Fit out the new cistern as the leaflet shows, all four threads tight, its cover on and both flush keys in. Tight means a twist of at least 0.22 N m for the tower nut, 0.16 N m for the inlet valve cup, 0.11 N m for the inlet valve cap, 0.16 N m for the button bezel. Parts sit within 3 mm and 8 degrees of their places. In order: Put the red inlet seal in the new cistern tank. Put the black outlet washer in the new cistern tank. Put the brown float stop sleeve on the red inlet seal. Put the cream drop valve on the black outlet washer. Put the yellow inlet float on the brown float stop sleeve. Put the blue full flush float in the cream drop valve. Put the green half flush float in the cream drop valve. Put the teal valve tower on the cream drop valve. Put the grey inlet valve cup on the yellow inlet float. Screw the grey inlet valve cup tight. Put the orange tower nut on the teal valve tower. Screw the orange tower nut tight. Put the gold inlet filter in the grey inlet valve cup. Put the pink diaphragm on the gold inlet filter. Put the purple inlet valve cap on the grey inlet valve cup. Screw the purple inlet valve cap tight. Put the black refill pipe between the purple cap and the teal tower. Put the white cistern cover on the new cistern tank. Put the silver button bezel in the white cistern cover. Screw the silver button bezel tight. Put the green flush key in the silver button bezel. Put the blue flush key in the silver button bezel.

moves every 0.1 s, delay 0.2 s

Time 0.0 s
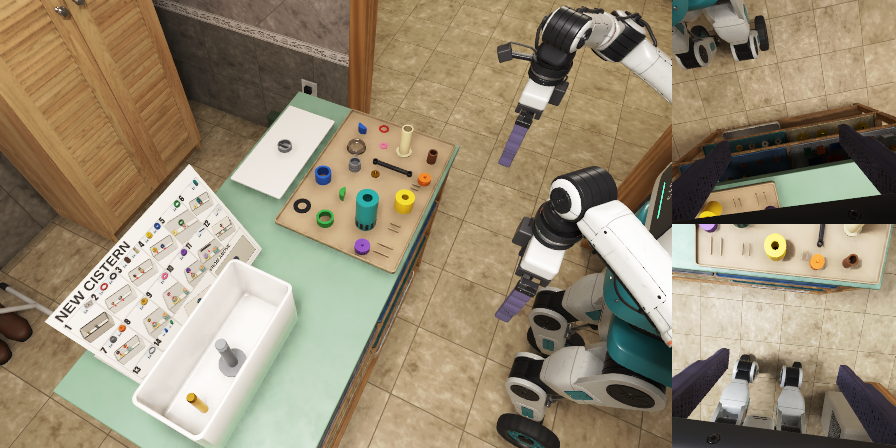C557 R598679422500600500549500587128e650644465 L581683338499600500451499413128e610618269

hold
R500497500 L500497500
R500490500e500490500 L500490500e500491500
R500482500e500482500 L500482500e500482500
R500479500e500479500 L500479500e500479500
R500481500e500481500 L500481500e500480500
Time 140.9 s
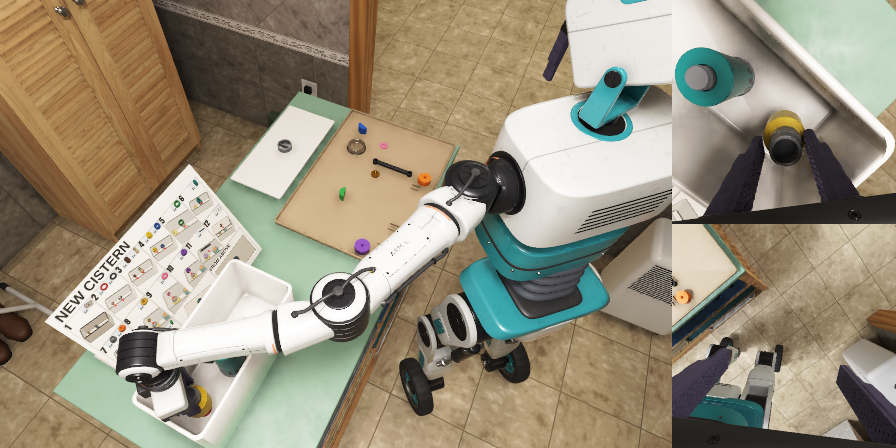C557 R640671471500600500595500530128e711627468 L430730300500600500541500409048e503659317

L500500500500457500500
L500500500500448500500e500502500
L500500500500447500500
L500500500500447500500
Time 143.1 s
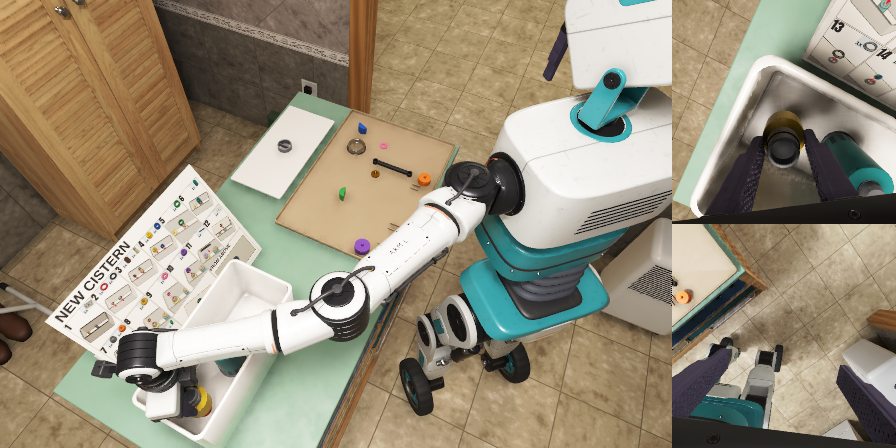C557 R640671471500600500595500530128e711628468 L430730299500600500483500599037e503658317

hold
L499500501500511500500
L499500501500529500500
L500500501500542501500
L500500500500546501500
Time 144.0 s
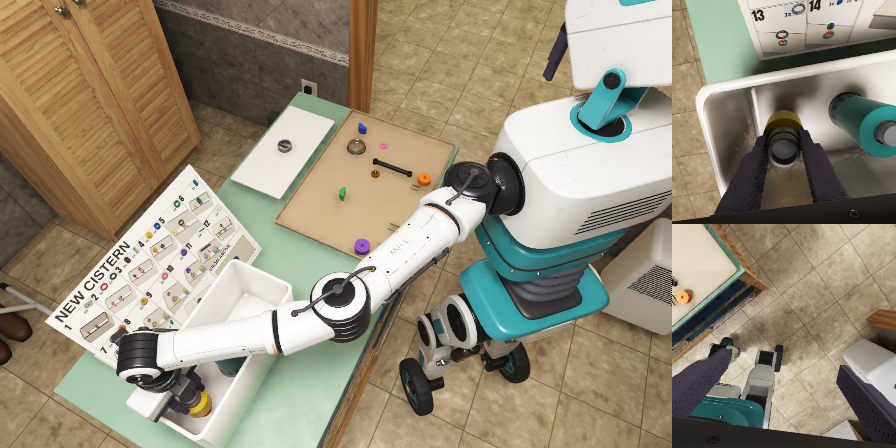C557 R640671471500600500595500530128e711628468 L430730299500600500568500574037e503658317

L499500500500546500500
L499500500500546500500
L499500500500542500500
L499500500500537500500
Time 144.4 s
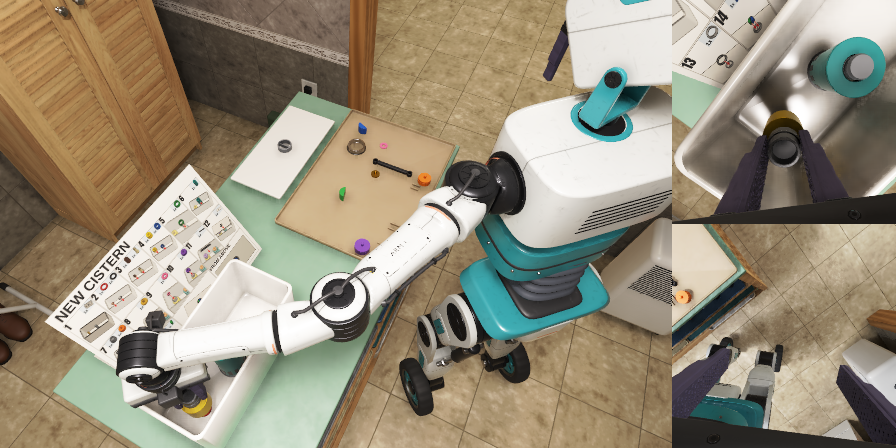C557 R640671471500600500595500530128e711628468 L430730299500600500598500520037e503658317

L499500500500530500500
L499500500500524500500
L499500501500517500500
hold
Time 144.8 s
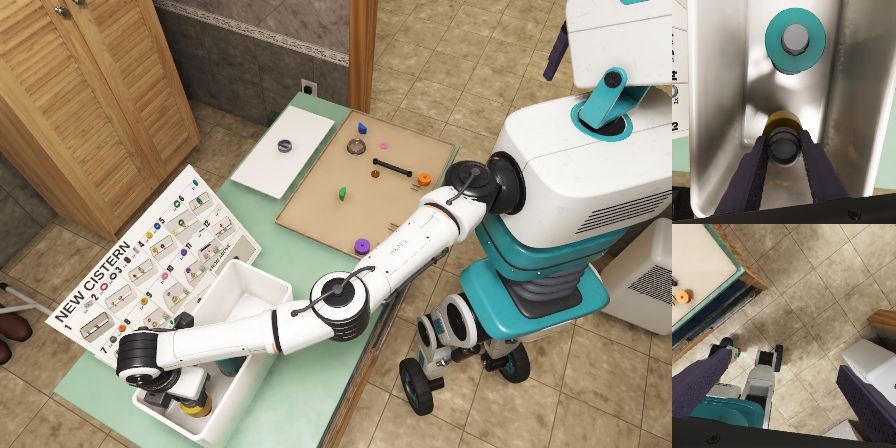C557 R640671471500600500595500530128e711628468 L430730299500600500596500471038e503658317

L499500501500503501500
hold
hold
hold
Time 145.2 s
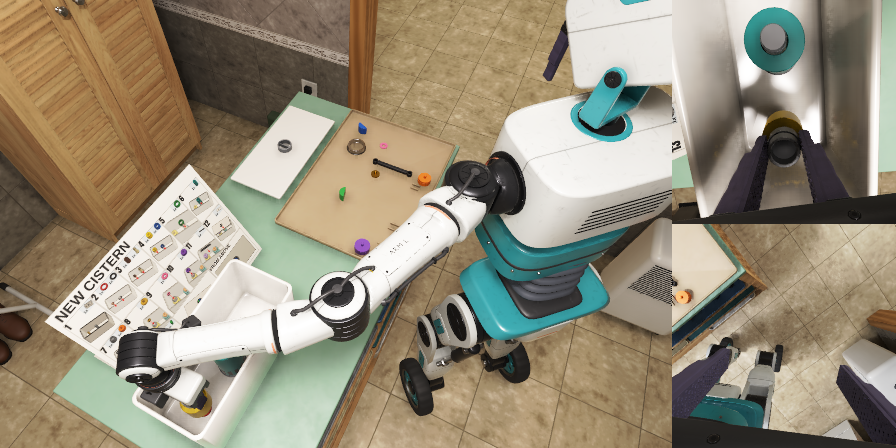C557 R640671471500600500595500530128e711628468 L430730299500600500592500461037e503658317

Re500499500 L499500501500522500500e500504500
L499500501501540500500
L499500500501530500500
hold
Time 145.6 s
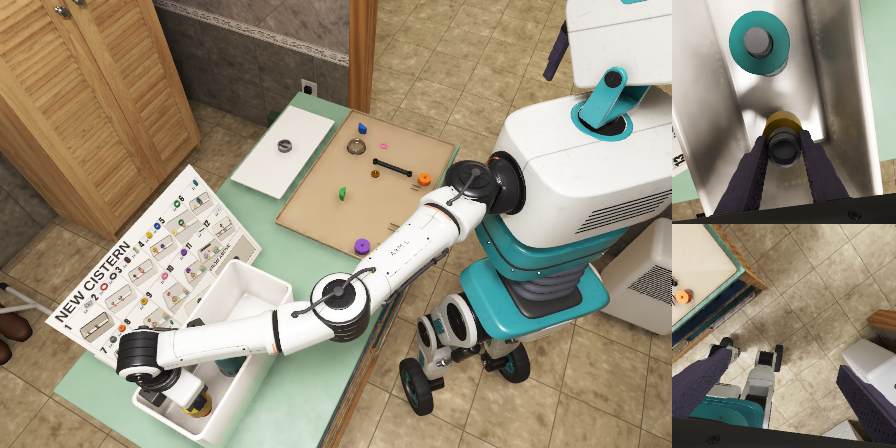C557 R640671471500600500595500530128e711628468 L430730300500600501577500437037e503659317

hold
hold
L499500500499502501514
hold
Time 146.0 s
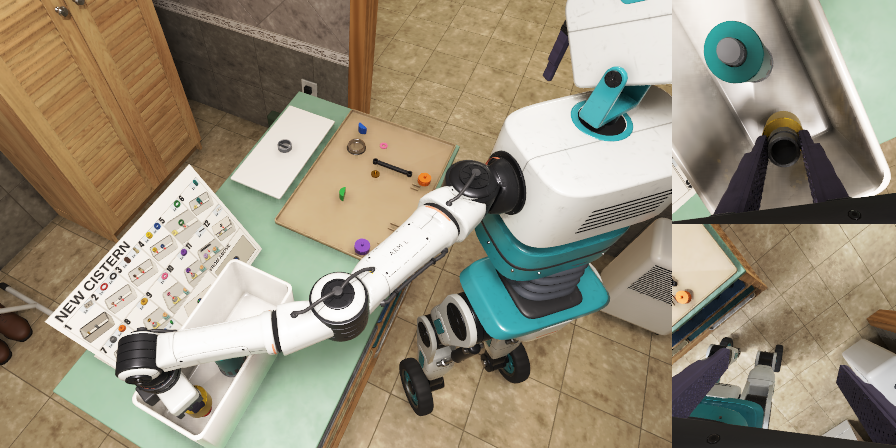C557 R640671471500600500595500530128e711628468 L430730299501600501572500430037e502659317

L499500500500502500500
hold
hold
hold
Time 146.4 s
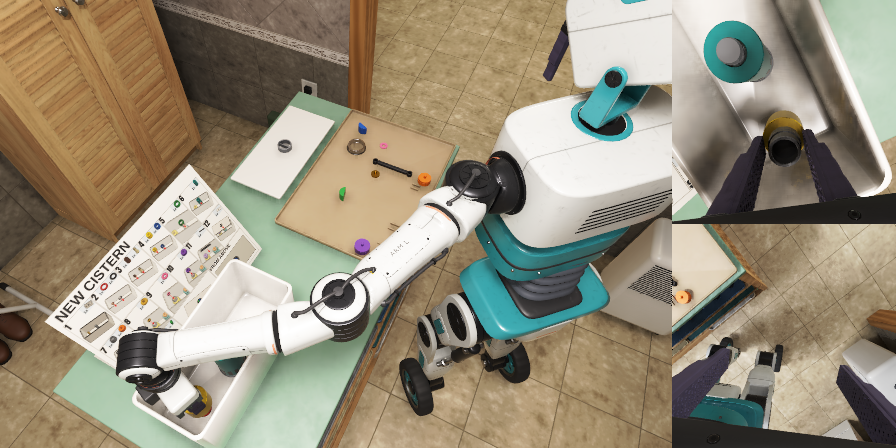C557 R640671471500600500595500530128e711628468 L430730300500600500570500429051e502659317

L501493500
L501480501
L506471507500501500500
L514467517500502500500
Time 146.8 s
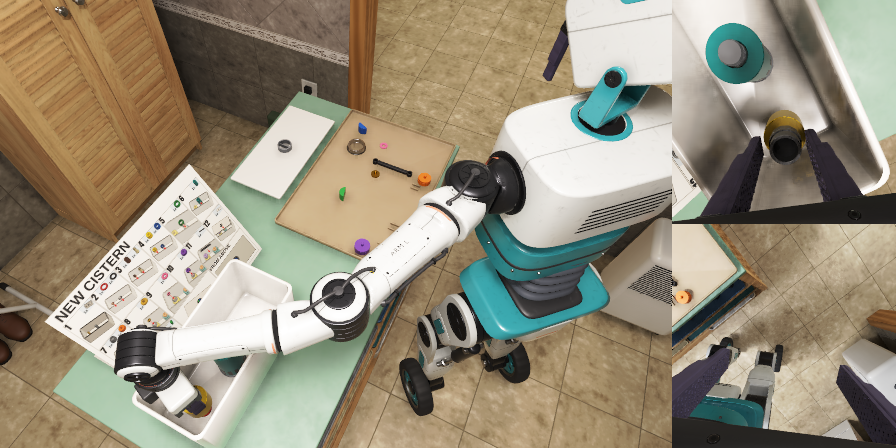C557 R640671471500600500595500530128e711628468 L430726300500600500570500429051e503657317

L521470528500503500500
L527479536501504500500e526494479
L530486540501505499500
L531489541501504499500
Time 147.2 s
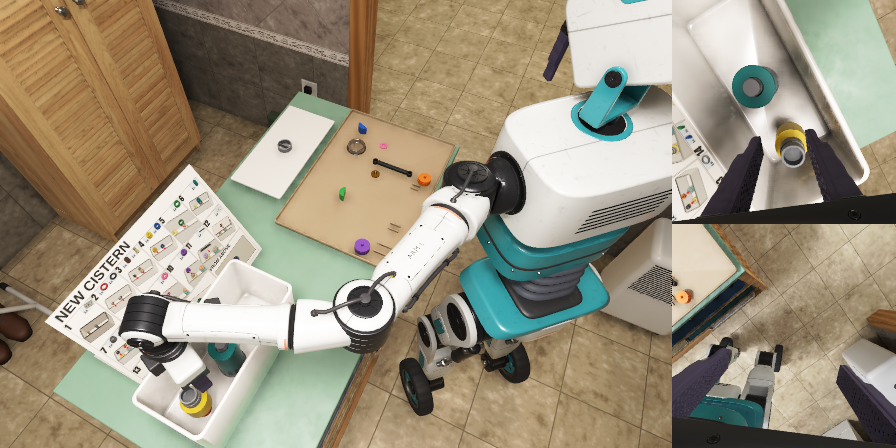C557 R640671471500600500595500530128e711628468 L439713311499600499567500426051e514651308

L532492542501504499500
L532495543501504499500
L531498543501504499500e510504494
L531500543501505499500
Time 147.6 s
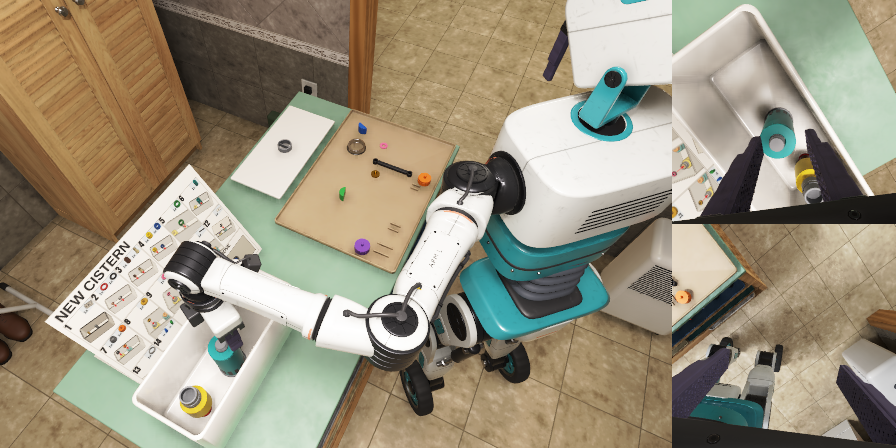C557 R640671471500600500595500530128e711628468 L452709329499600499562500421051e522648303

L531501544501505499500
L531501544501504499500
L531501544501504499500
L531501544502504498500e492502504
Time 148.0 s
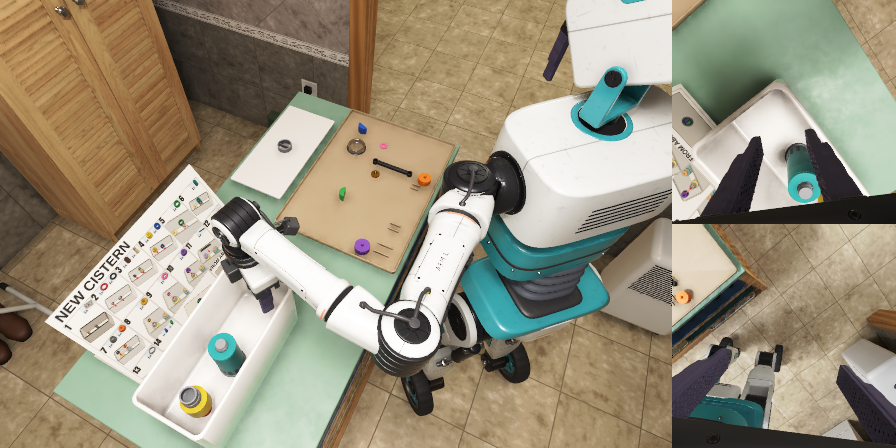C557 R640671471500600500595500530128e711627468 L466709348499600499556500417051e524649302

L530503543501504499500e488504506
L530505543501504499500e484503509
L531508543501504499500e482502510
L531510542501504499500
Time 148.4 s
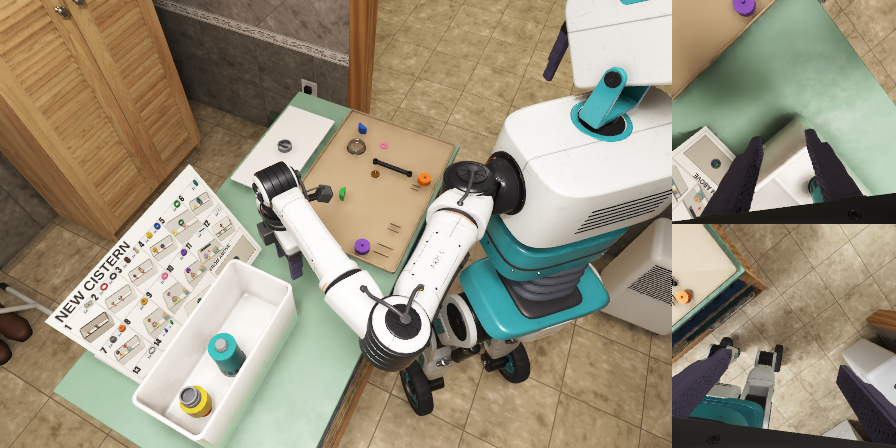C557 R640671471500600500595500530128e711628468 L479710367499600499551500414051e519649304

L531511541501503499500
L531511541501503499500
L532511540500504499500
L532511539500504499500e467506532
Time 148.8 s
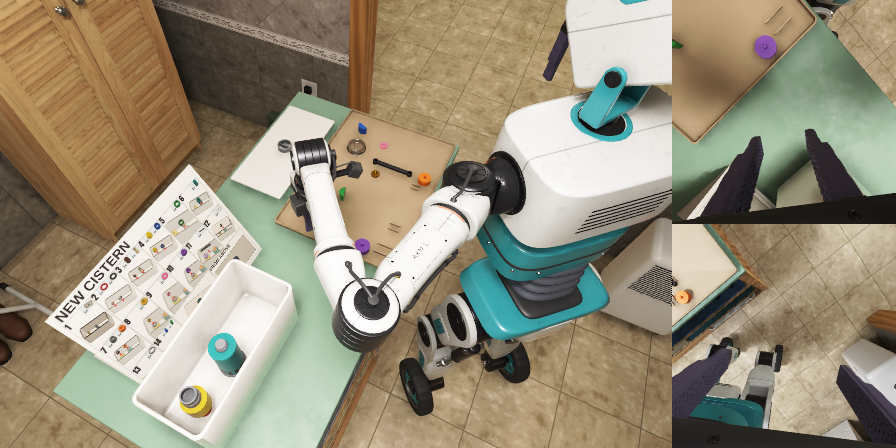C557 R640671471500600500595500530128e711628468 L493715386499600500546500411051e508649313

L533510539501504500500e467510538
L534510538501503500500
L534510538501503500500
L535511537500504499500
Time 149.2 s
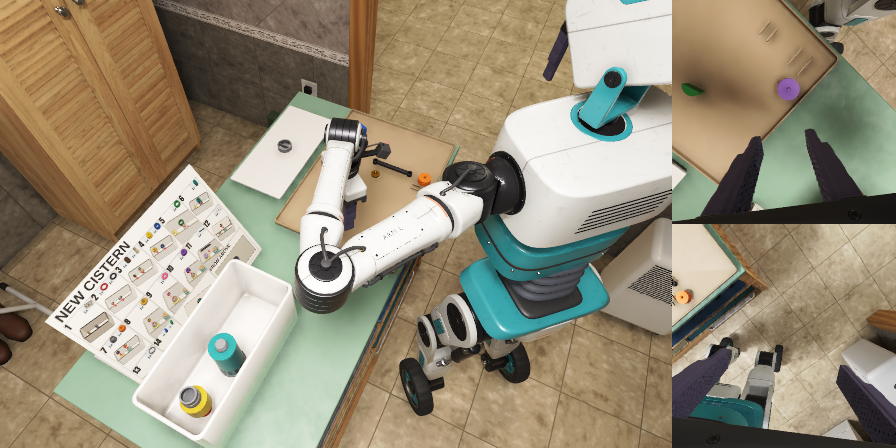C557 R640671471500600500595500530128e711627468 L510721406499600500540500409051e493652330

L536511536500504499500
L536511535501503500500
L537511535501503500500
L538511534500504499500
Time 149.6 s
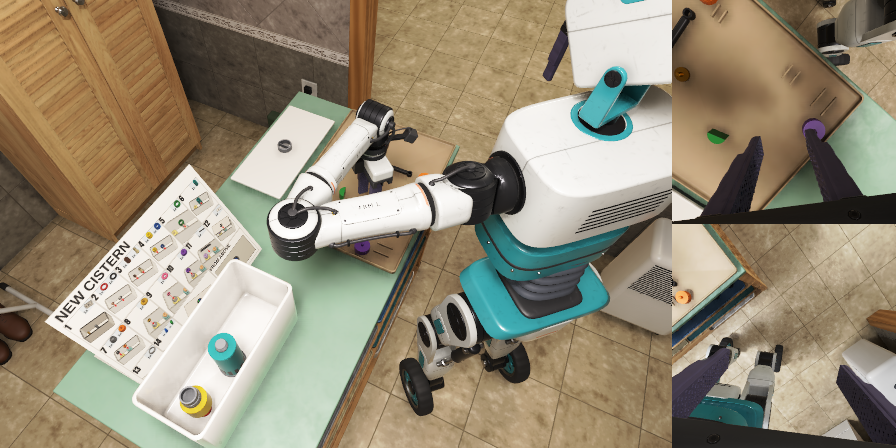C557 R640671471500600500595500530128e711628468 L526725422499600500535500406051e482659358

L538511534501504499500e505515564
L537512534501504500500
L537512534501504500500
L538512534501505500500
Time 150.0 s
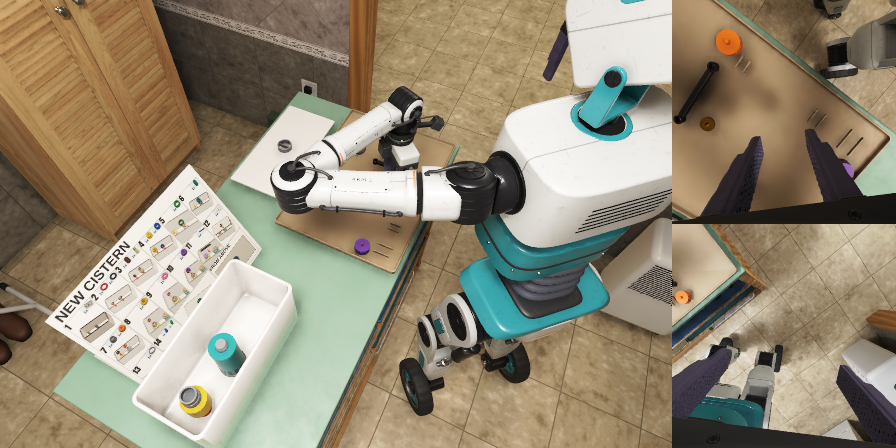C557 R640671471500600500595500530128e711628468 L541730435500600500530500405051e484667387

L537512533501505500500
L536513533501504499500
L532512530501504499500
L525509523
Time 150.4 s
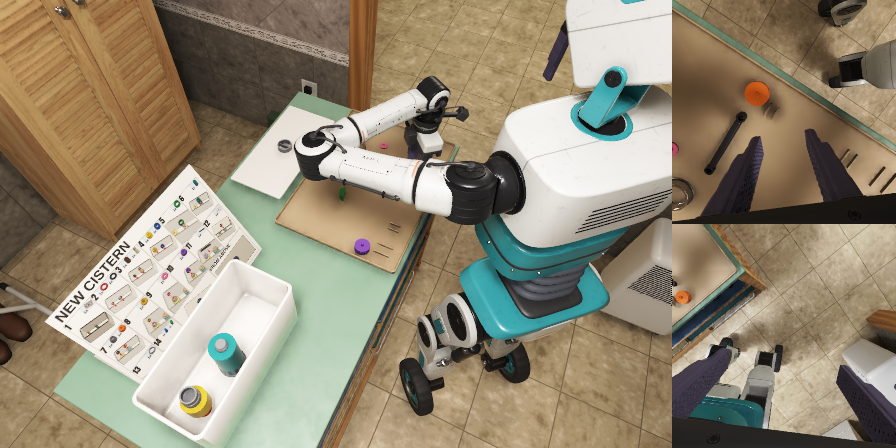C557 R640671471500600500595500530128e711628468 L557736451500600500524500403051e494673411

L516505515501502500500
L506502507
hold
hold
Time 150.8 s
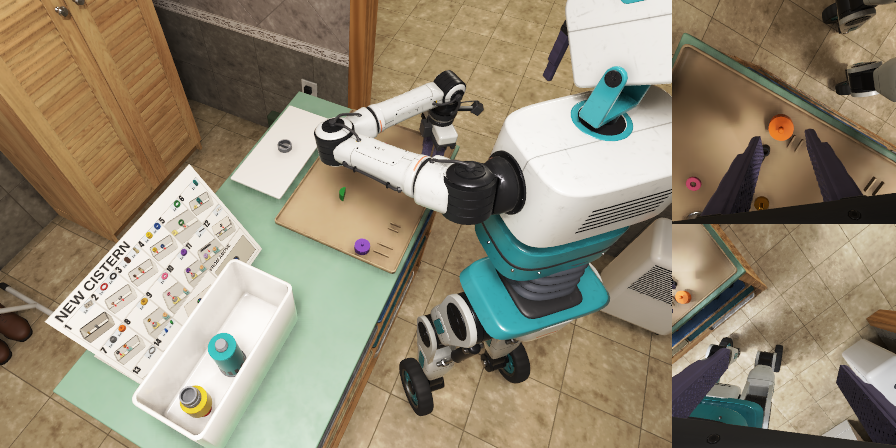C557 R640671471500600500595500530128e711628468 L565738458499600500521500402051e501676419

hold
L500514501500500499496
L499528501
L498532501
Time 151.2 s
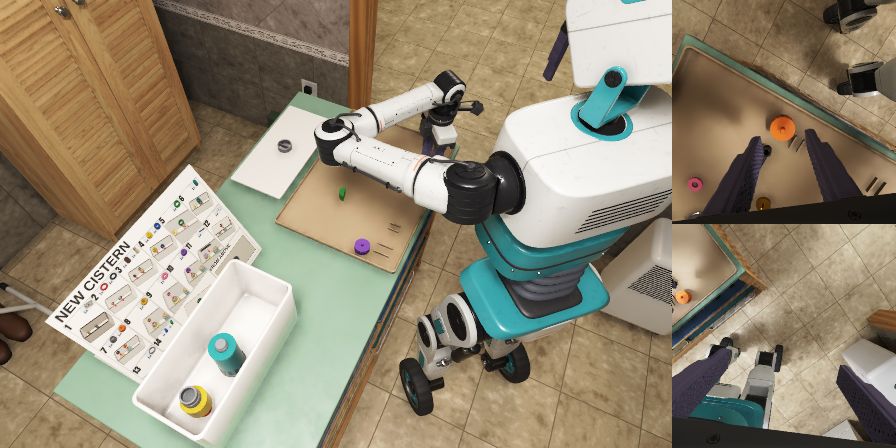C557 R640671471500600500595500530128e711628468 L565741458500600500521500402051e501677418

L499529501
L500523500
L501515499
L500508500
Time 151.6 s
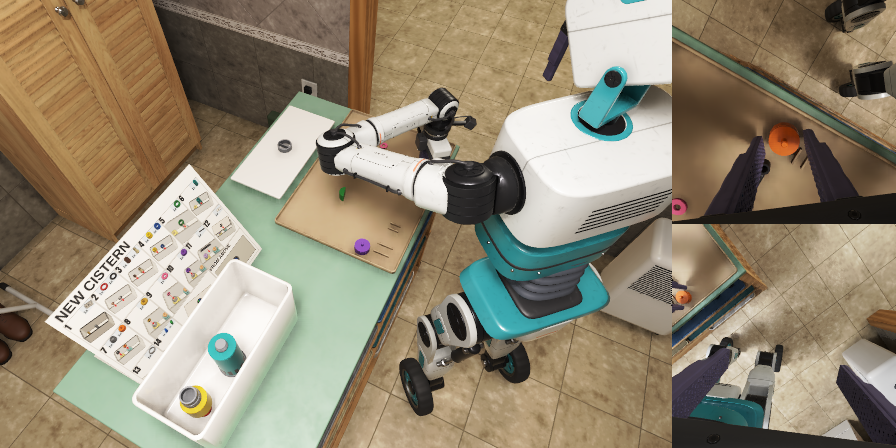C557 R640671471500600500595500530128e711628468 L564753458500600500521500402047e502682417

hold
L500500500
hold
L500500500500500500460
L500500500500500500460
L500500500500500500460
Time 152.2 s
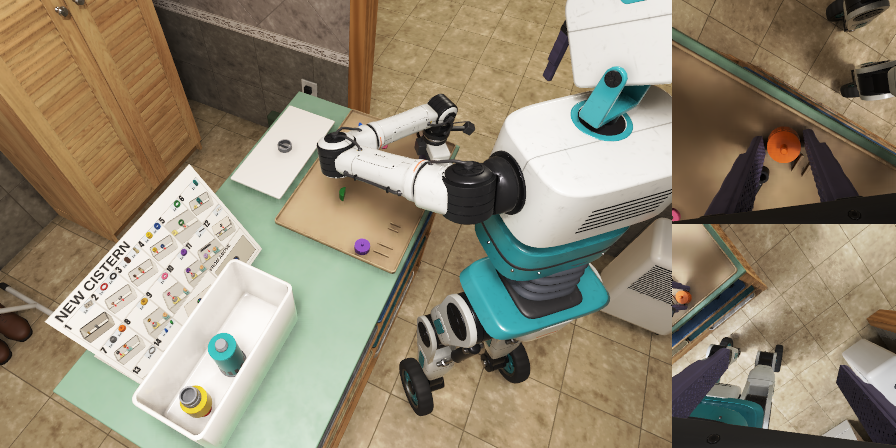C557 R640671471500600500595500530128e711628468 L564756458500600500521500402047e502683417

hold
L500500500500500500463
hold
L500498499
L498488498500497500500e496491500
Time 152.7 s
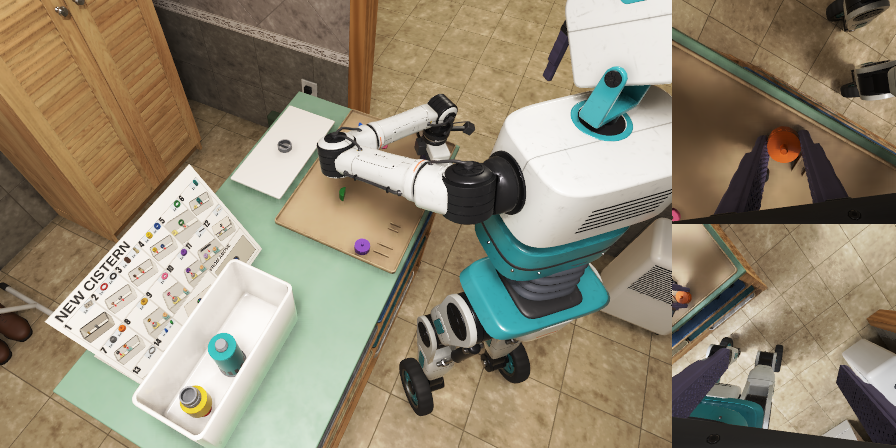C557 R640671471500600500595500530128e711628468 L564756458500600500521500402036e502683417

L493477494500493500500
L483474484500482500500
L472477474499470500500
L466481469499464500500
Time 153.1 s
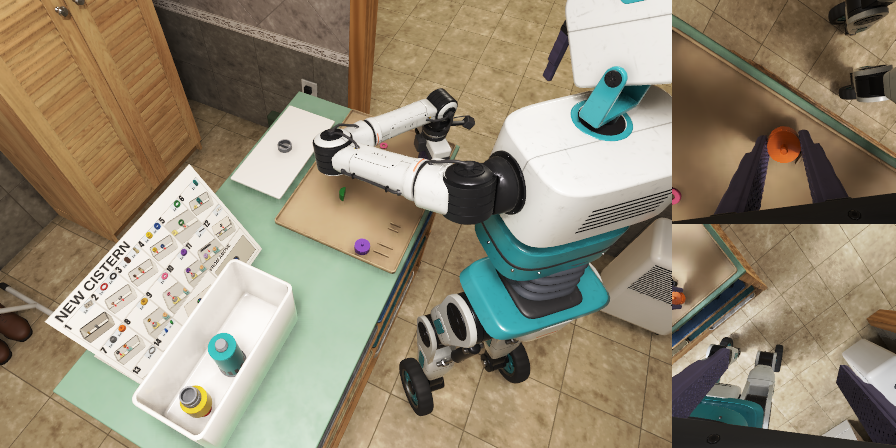C557 R640671471500600500595500530128e711628468 L561747455500600501535501406036e497679413

L465484467499462500500
L465485467499462500500
L464485467499462501500
L463485466498463501500
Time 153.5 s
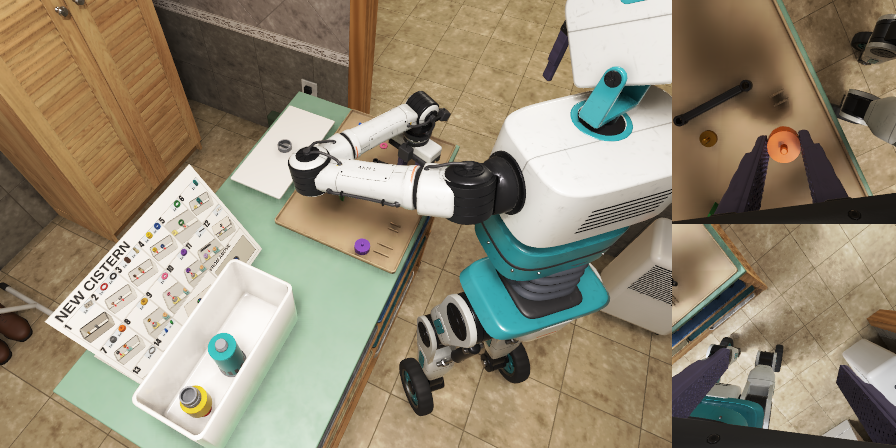C557 R640671471500600500595500530128e711628468 L545739440501600501580500440036e486674392

L463485466499463500500
L463485465499462500500
L462485464499463500500
L463485464499463500500
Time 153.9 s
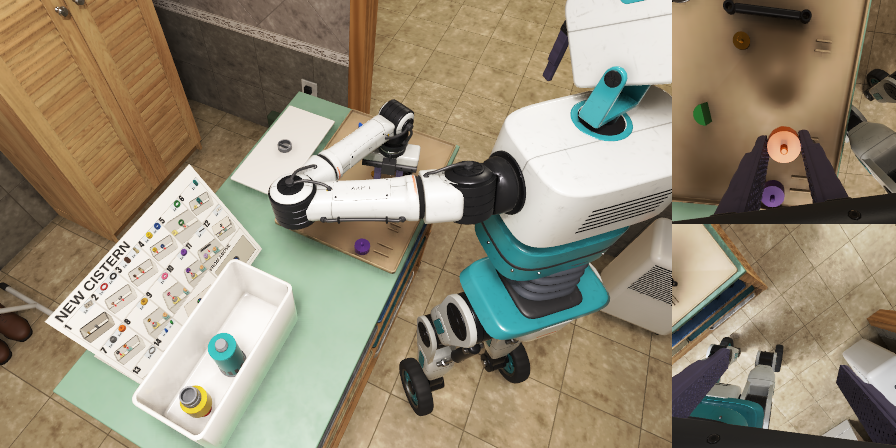C557 R640671471500600500595500530128e711628468 L528733425500600501600500495036e482664365

L463485464499463500500
L463485464499464501500e523477442
L463485463499464501500e528483445
L464486462499464500500e532484451
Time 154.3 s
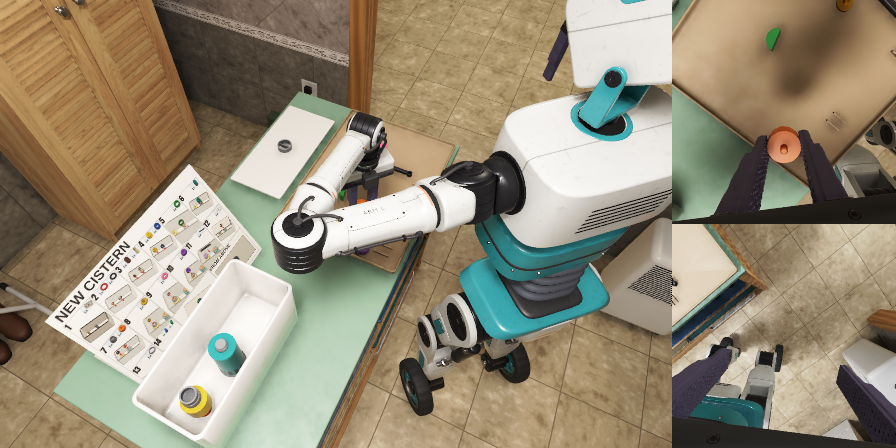C557 R640671471500600500595500530128e711628468 L512726408500600501587499550036e489651337

L465486461499464500500e534484457
L465485461499464500500e534489463
L465485462499464501500
L466485461499463501500
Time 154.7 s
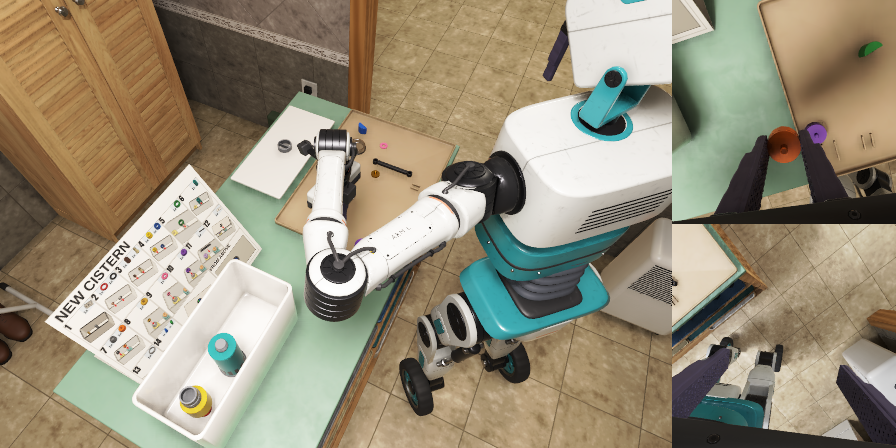C557 R640671471500600500595500530128e711628468 L496719391501600501546499589036e505645316

L467485461499463500500
L467485461499463500500e522495485
L467486461499462500500
L468490462499462500500
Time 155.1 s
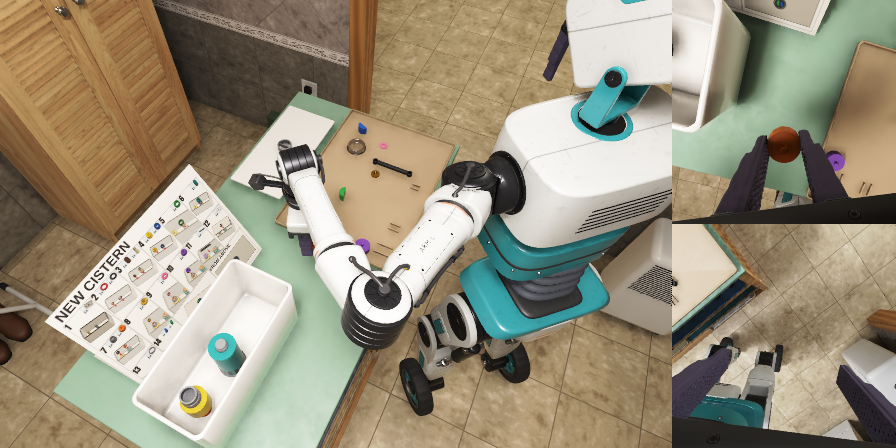C557 R640671471500600500595500530128e711628468 L481712373501600501490499599036e517642307

L468494463499463501500
L469498463499463501500e507496497
L469500463499463501500e503498499
L469501463499463500500e499498501
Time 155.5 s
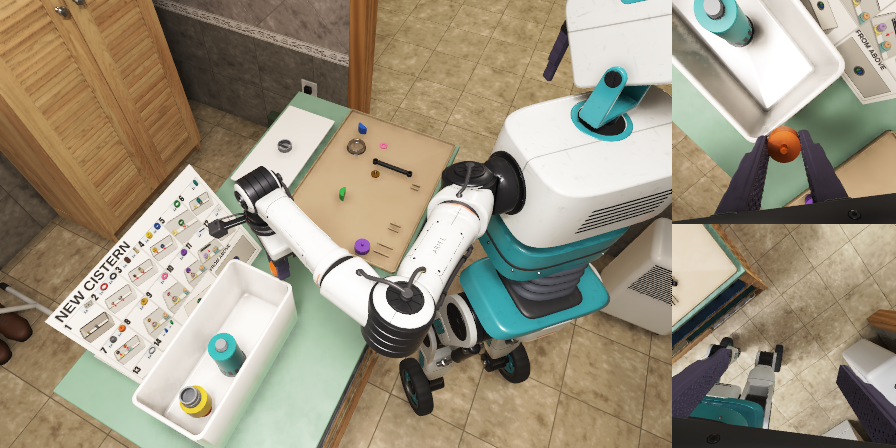C557 R640671471500600500595500530128e711628468 L467709356501600501436500577036e522639305

L469502464499463500500e496497503
L470503464499463501500e493497505
L471503466498464501500e491499506
L476503473499471501500
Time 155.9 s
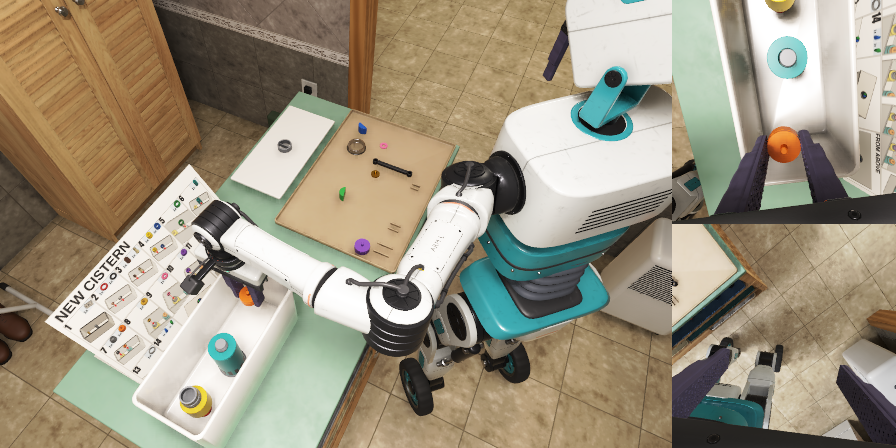C557 R640671471500600500595500530128e711628468 L454710340501600501404501529036e520638306

L482502480499479501500
L491501489499489500500
hold
hold
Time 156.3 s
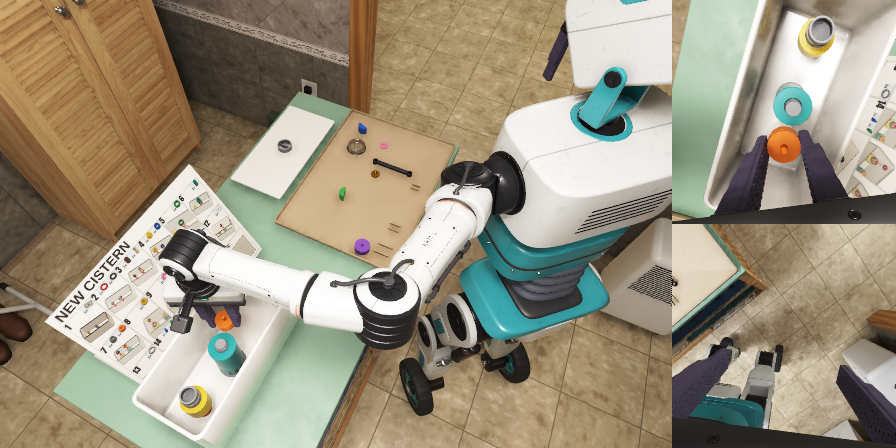C557 R640671471500600500595500530128e711628468 L446711331501600500400501495036e517638308

L495508492500500501500
L490516484
L491520485
L494520490
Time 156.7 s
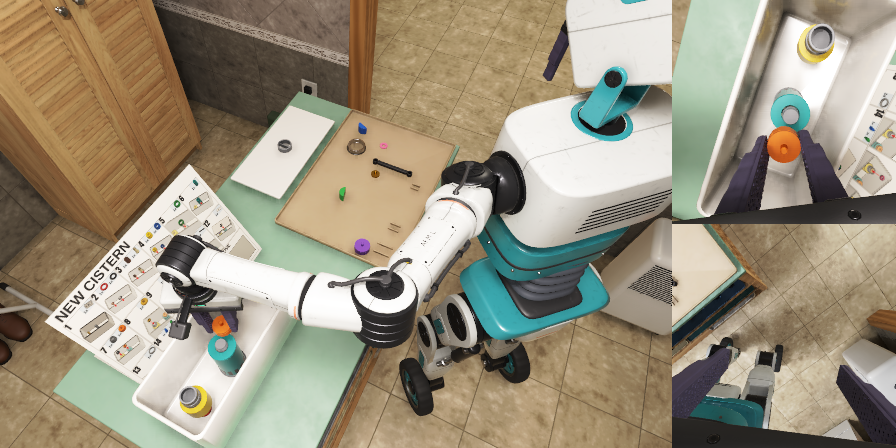C557 R640671471500600500595500530128e711628468 L444714327500600500400500495036e516640308

L497515495
L499510498
L500509500
L500508500
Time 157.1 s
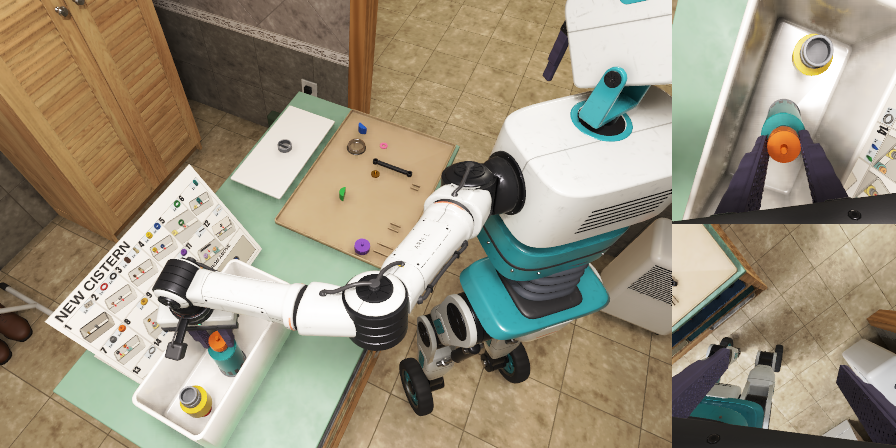C557 R640671471500600500595500530128e711628468 L442721324500600500400500495036e515642309

L500504500
hold
hold
L500502500500522500500e500507498
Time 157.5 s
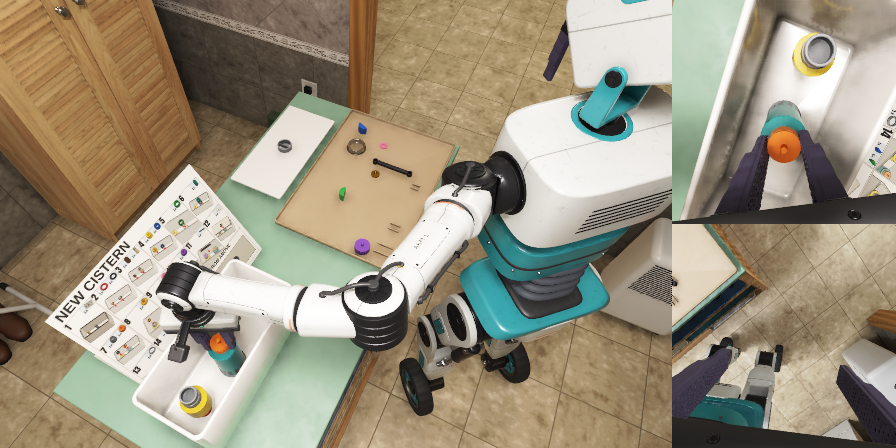C557 R640671471500600500595500530128e711628468 L442723324500600500400500495036e514643309

L500502500500544500500
L500502500500551500500
L500502500500552500500e501507498
L500502500500552500500
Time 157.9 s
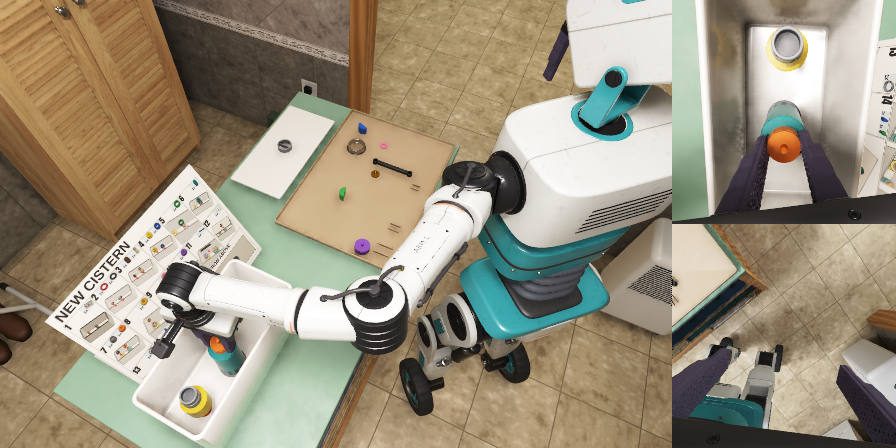C557 R640671471500600500595500530128e711628468 L442723324500600500411500546036e515645308

L500502500500552500500
L500502500500553500500e499507499
L500502500500553500500
L500502500500552500500
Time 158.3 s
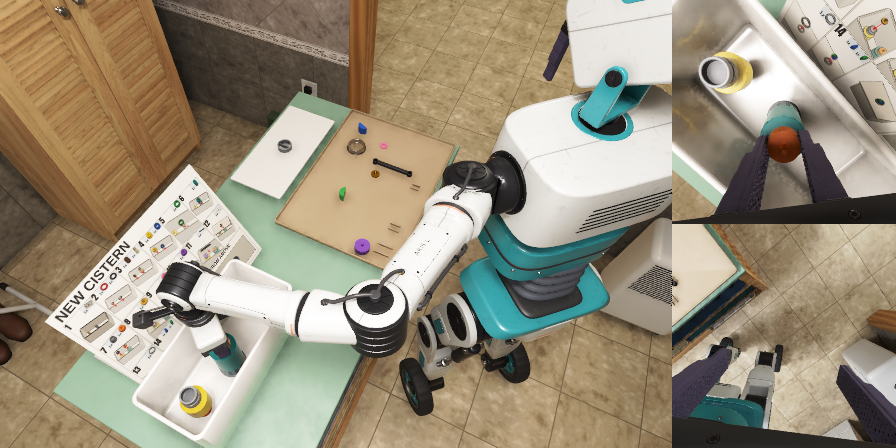C557 R640671471500600500595500530128e711628468 L442723324500600500471500596036e515647307

L500502500500552500500e500506499
L499502500500552500500
L499502500500552500500
L499502500500552500500e501505499
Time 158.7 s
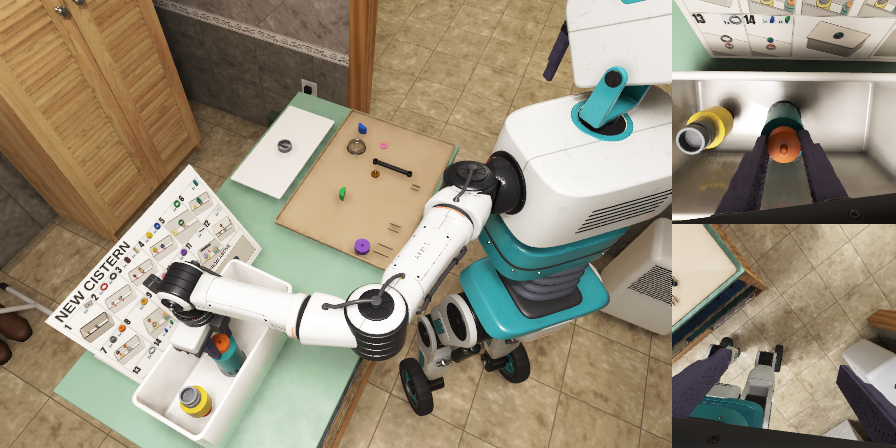C557 R640671471500600500595500530128e711628468 L442723324500600500548500588036e515649307

L499502500500552500500
L499502500500552500500
L499502500500553500500e499504500
L499502500500553500500
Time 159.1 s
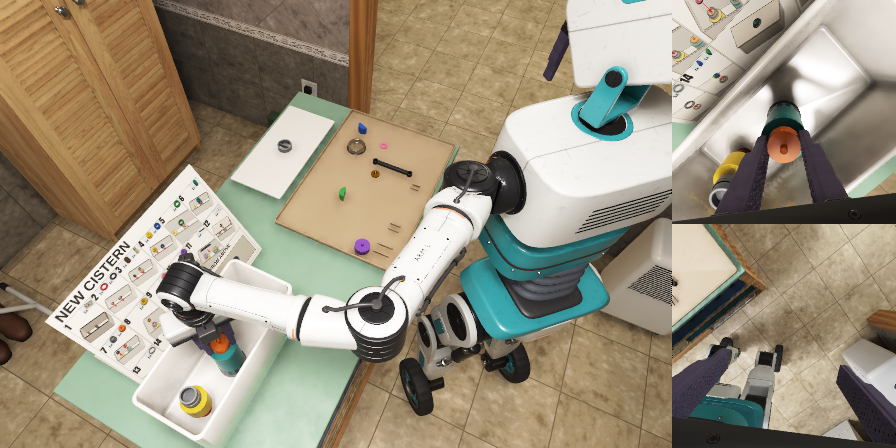C557 R640671471500600500595500530128e711628468 L442723324500600500596500528036e515650307

L499502500500552500500
L499502500500552500500e499505500
L499502500500552500500
L499502501500552500500
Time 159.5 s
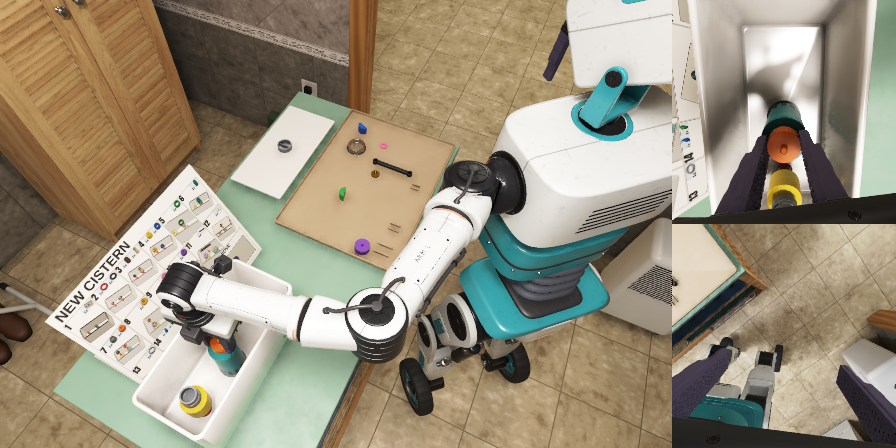C557 R640671471500600500595500530128e711628468 L442723324500600500587500450036e515652307

L499502501500552500500e499505500
L499502501500552500500
L499502501500549500500
L499502501500530500500
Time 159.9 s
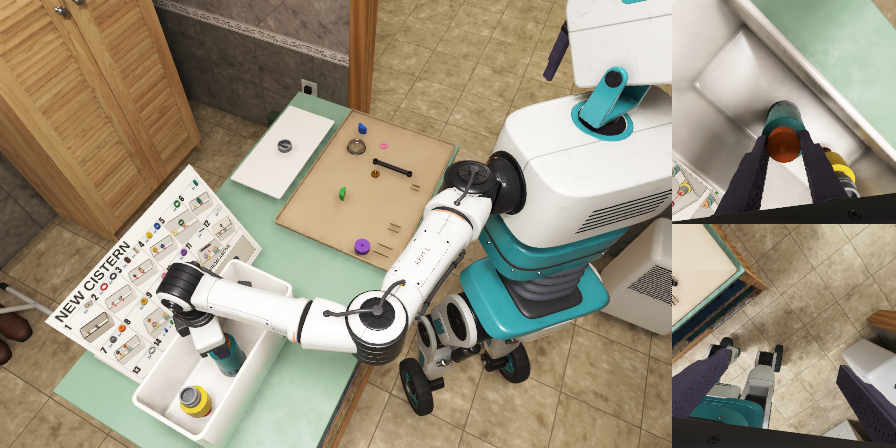C557 R640671471500600500595500530128e711627468 L442723324500600500526500403036e515653307

L499502501500511500500
hold
hold
L499502501500500500514
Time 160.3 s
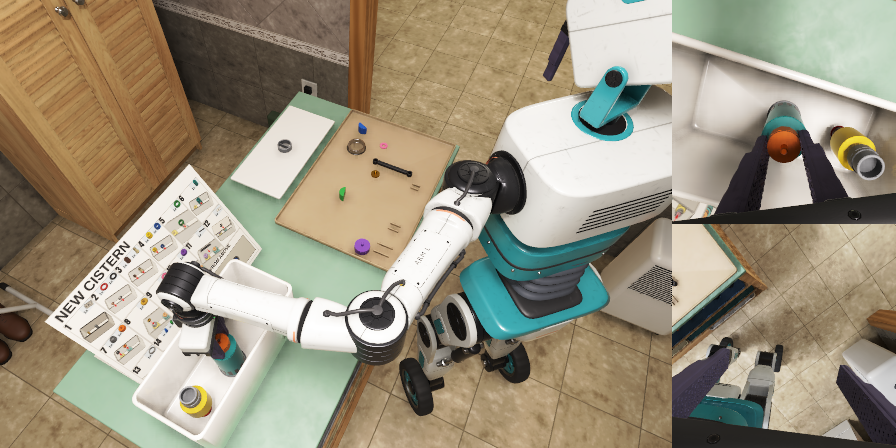C557 R640671471500600500595500530128e711628468 L442723324500600500499500400036e515653307

L499502501500500500512
hold
hold
L500500500500496500500
L500499500500477500500e500502500
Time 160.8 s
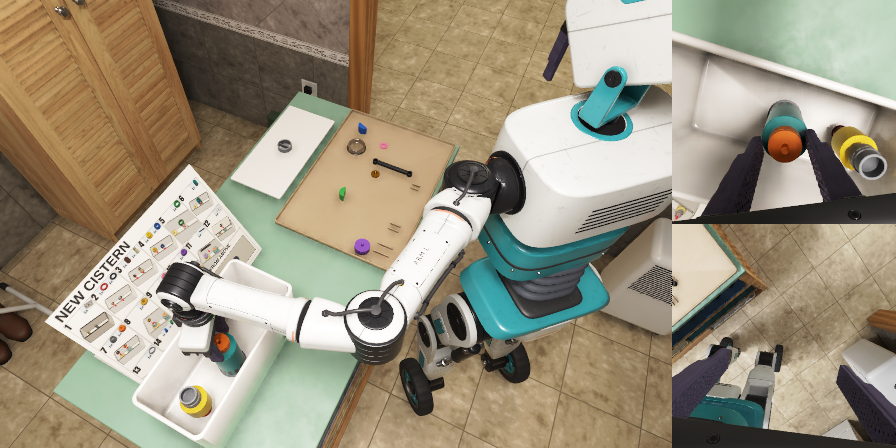C557 R640671471500600500595500530128e711628468 L442724324500600500499500400048e515653307

L500499499500457500500
L500500500500449500500
L500500500500447500500e500499500
L501500500500447500500
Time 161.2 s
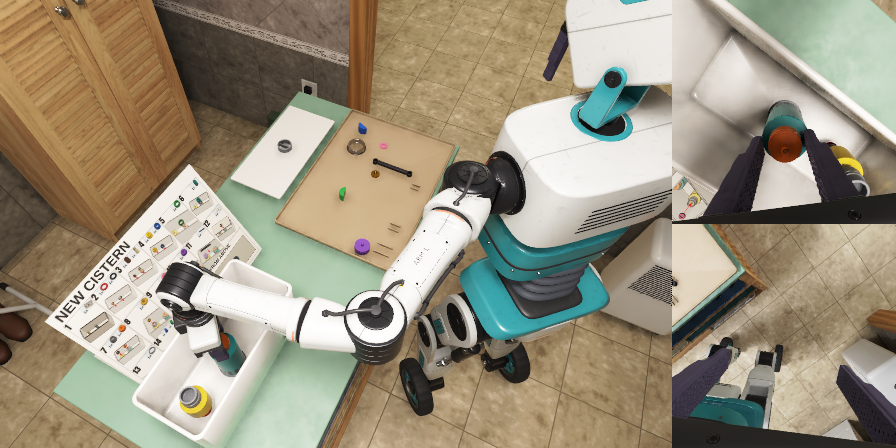C557 R640671471500600500595500530128e711628468 L442724324500600500551500414048e515652307

L500500500500447500500
L500500500500447500500e501498500
L500500500500447500500
L500500500500447500500
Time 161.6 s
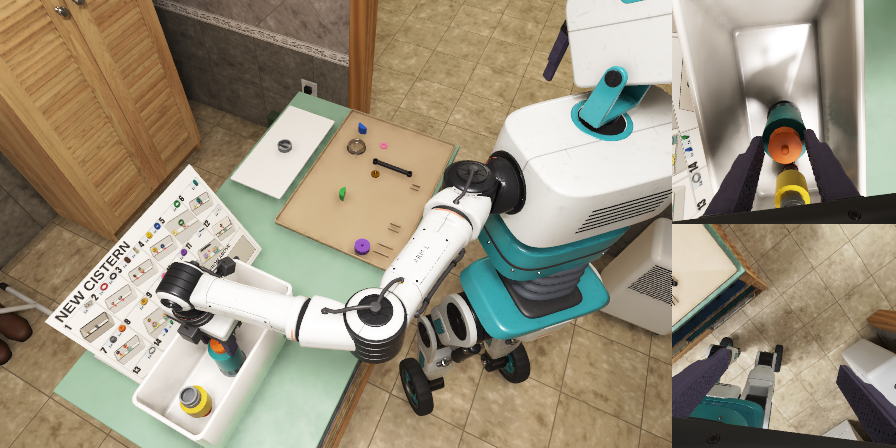C557 R640671471500600500595500530128e711628468 L442724324500600500598500479048e515651307

L500500500500447500500e500500500
L500500500500447500500
L500500500500447501500
L500500500500447501500e500495500
